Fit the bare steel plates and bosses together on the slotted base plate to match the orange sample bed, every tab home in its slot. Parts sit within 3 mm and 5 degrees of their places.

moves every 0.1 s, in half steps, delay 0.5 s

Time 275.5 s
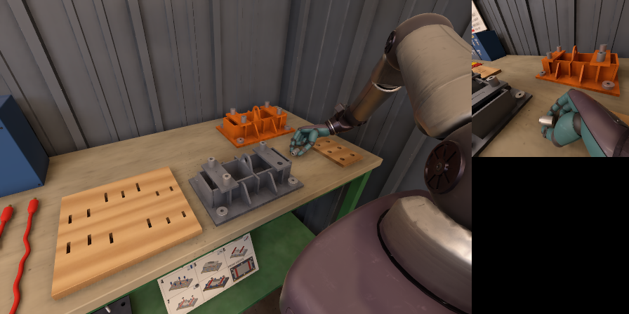C535 R556610418447571453433500574008t515530624i516563626m507545565r490542558l479541552e584514363

R490488490554466459500t501510497i501490497m500501498r500501498l500501498
R491490488556466463500i501489496m500501498r500501498
R493492489557466466500t502511497m500500498e498434464
R494494487557468469500r500500499l500500499
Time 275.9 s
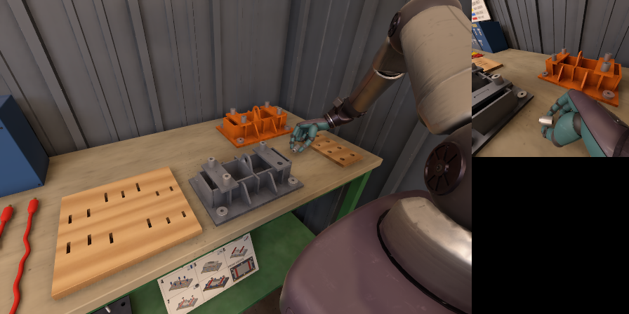C535 R555606418459580457428500569008t515530624i516563626m507544566r490542559l478541554e582505361

R494496487561468471500m500500499
R495498485563466474500
R495500485564466477500
R497504485564466481500e654538446
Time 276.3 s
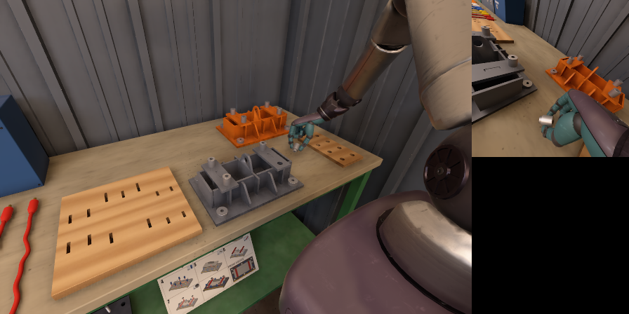C535 R555605417487597481415499553008t515531624i515562625m507545564r490543557l478542552e575490357

R500506484565466484500e700594431
R501508487564466489500e723656410
R501506491561470491500e701692397
R502510497544480496500e633664418
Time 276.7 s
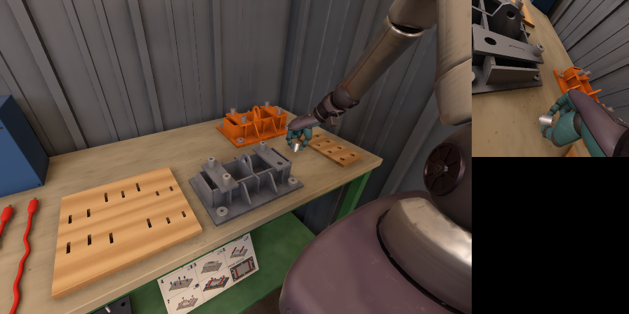C535 R554604417506598517406500535008t516530624i515562625m507545563r490543556l478542551e581482350

R502514501526490499500e564612454
R499516502512496500500e522556485
R498514499
R499508497t500512497r500501499
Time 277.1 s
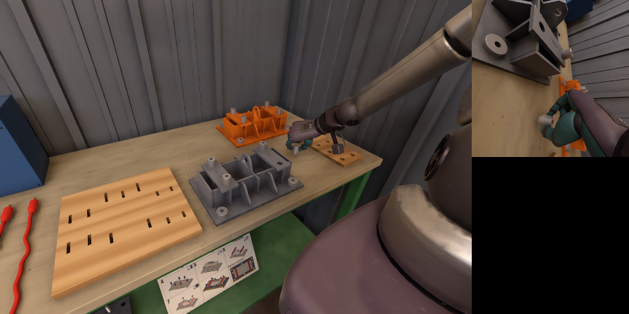C535 R554606415508584554401500515008t516530624i515562625m507545563r490543556l478542551e612495339

hold
R499502497
hold
hold
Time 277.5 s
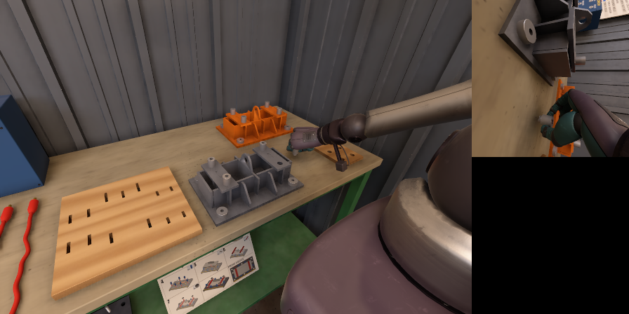C535 R554608416504571570400500506008t516530624i515562625m507545563r490543556l478542551e629518328

hold
Rt500507498i501492498
Rt500502500i500498500
Rt500499500i500501500
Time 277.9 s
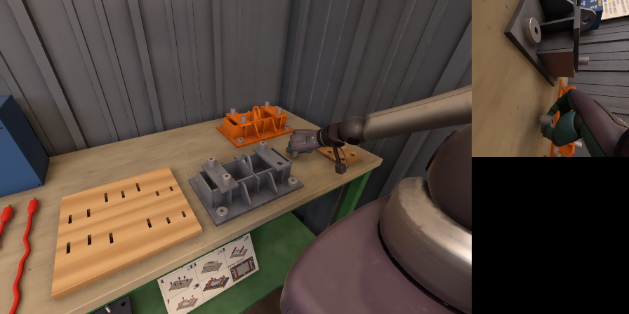C535 R554609416504571571400500506007t516531624i515562625m507545563r490543556l478542551e629520328

R499496497t500497500i500503500
R500488493t500494500i500505500m500500501r500500501
R498478487t500493500i500507500m500501504r500499502l500499501
R498470480t500496500i500504500m500500506r500498506l501498505
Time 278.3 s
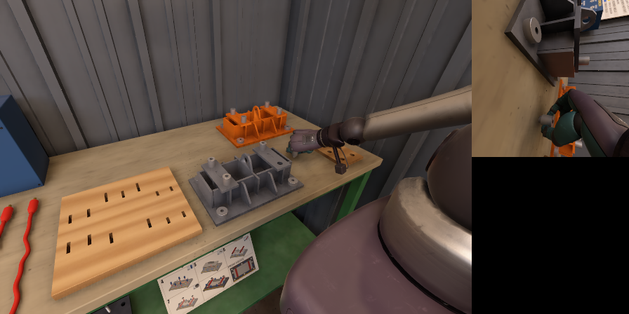C535 R554609416504571571400500506008t516531624i515563625m507545563r490543556l478542551e629520328

R497464477m499500506r500499504l501499504
R497462477m499499505r500498506l501499502
R499464478498500499500r500499505l500499504
R499472486487508502500m500500502r500498503
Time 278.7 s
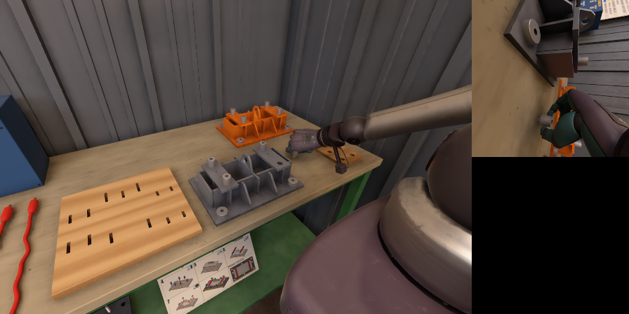C535 R554608415504571570400500506015t516526624i515567625m507545564r490543556l478542551e630519328

R497482494475518504500m500500502r500500502l500500504
R496490500466524503500t499500500
R495492501463526504500m500500502
R497490505464526507500e353356567
